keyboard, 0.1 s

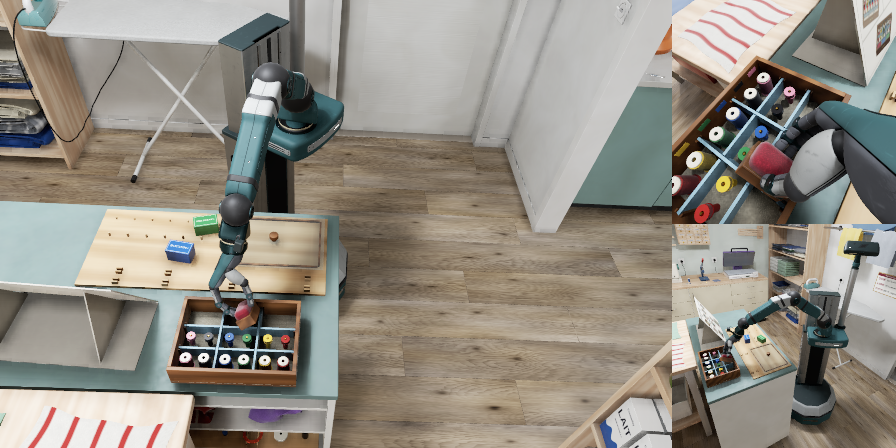R -171 1044 687, 52 70 -48, -85 49 -20, 33, tips 16 22 124, 21 70 125, 4 70 125. Base. Camera 1133, 4 73 68, 100 -6 0

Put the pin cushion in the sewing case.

> r7 s1 x14
